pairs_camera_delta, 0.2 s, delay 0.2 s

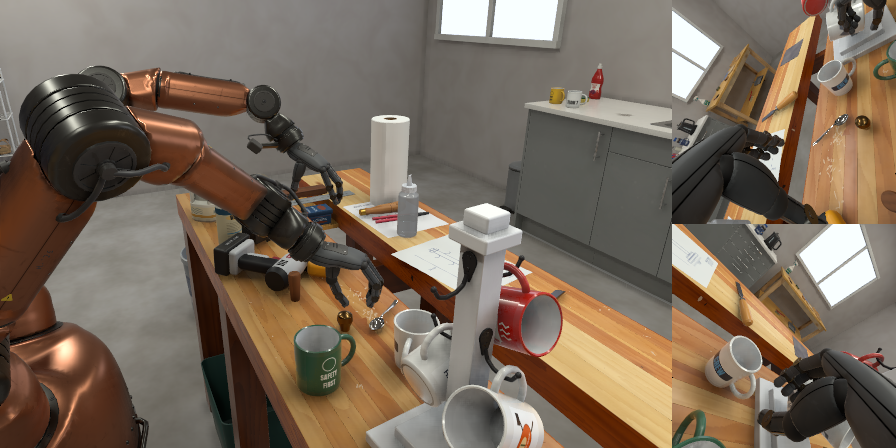R 34 120 824, 22 91 35, 97 -21 -9, 27, tips 12 19 104, 17 59 105, 3 59 105, -11 59 102. L -47 -55 1069, 1 92 39, -97 -9 25, 81, tips 13 10 103, 18 -89 104, 3 -89 105, -11 -90 102. Camera 597, -1 -92 -39

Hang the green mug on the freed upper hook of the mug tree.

R: position x=-26 y=+28 z=-6 rotation rx=+1.9 ry=+13.5 rz=+7.6 grip=+1 thumb thumb_x=+0 thumb_y=+0 thumb_z=+0 index index_x=+0 index_y=+0 index_z=+0 middle middle_x=+0 middle_y=+0 middle_z=+0 ring ring_x=+0 ring_y=+0 ring_z=+0 | L: position x=+0 y=+0 z=+0
